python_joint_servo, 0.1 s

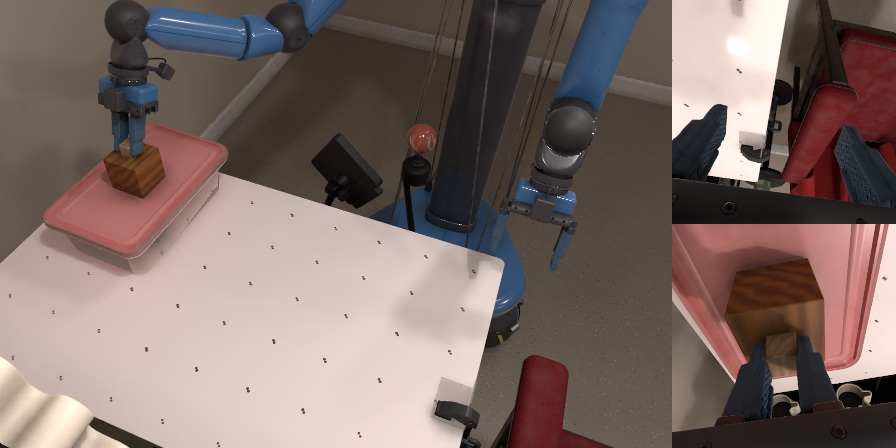R joints 36 47 66 11 -96 -32, 641 -567 198, 34 -1 -94, 3 100 0, 24. L joints -5 11 114 -2 -102 5, 557 179 141, 40 0 -91, 0 100 0, 94. Torso joints 636. Camera 1279 86 881, -64 -23 -73, -37 93 3
right.servo_j([0.625, 0.818, 1.148, 0.196, -1.670, -0.550])
right.gripper.move(0.024)
left.servo_j([-0.093, 0.199, 1.988, -0.038, -1.773, 0.080])
left.gripper.move(0.094)
torso.move(0.636)

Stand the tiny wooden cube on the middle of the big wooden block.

right.servo_j([0.625, 0.818, 1.148, 0.197, -1.668, -0.550])
right.gripper.move(0.044)
